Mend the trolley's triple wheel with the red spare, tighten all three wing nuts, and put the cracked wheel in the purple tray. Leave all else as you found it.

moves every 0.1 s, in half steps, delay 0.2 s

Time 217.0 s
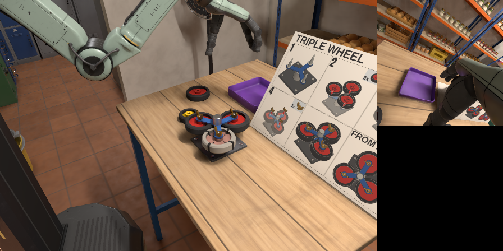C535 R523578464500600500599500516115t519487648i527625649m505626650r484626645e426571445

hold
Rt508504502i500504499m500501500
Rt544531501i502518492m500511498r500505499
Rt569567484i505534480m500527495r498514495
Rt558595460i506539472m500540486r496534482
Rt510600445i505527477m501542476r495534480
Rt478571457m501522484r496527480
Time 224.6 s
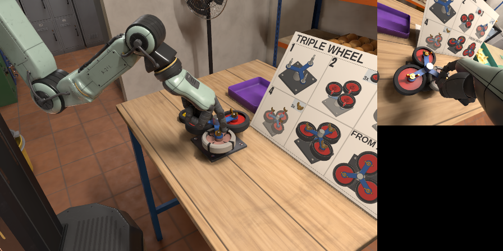C535 R489606405481598503597519485000t541593614i535639642m507549578r487545571e397585426

R477502462
R497502460i497493504
R514500462i493489506
R526500469i488491505
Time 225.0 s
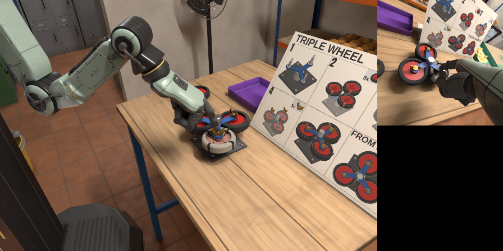C535 R484606401481598503597519488000t541593614i549641640m507549578r487545571e395585425

R534502480i485490505
R533504499i485491504
R524508517i486496501
R513512528i487500500
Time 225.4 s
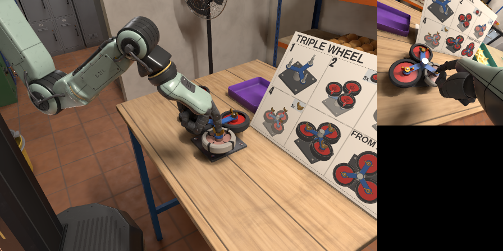C535 R490605398482598504598518489000t541593614i546625647m507549578r487545571e401583423

R497512530i491506498
R479512523i494506499
R464512514i496507498
R459510501i498504499
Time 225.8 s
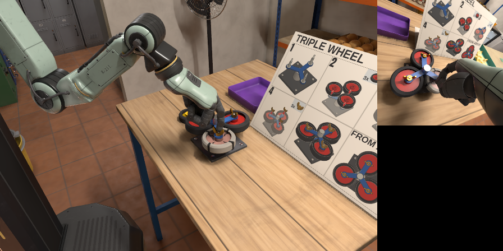C535 R491605404483599503598517486000t541593614i530623647m507549578r487545571e399584426

R461506482i501500500
R472504468i501495502
R487504460i503494503
R507504461i503495502
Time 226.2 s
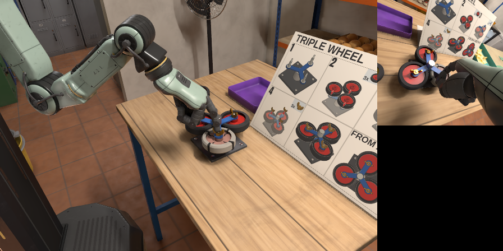C535 R485605402483598503597517485000t541593614i529637643m507549578r487545571e394586426

R529502473i506498501
R539500491i506499500
R539498507i504500500
R526496523
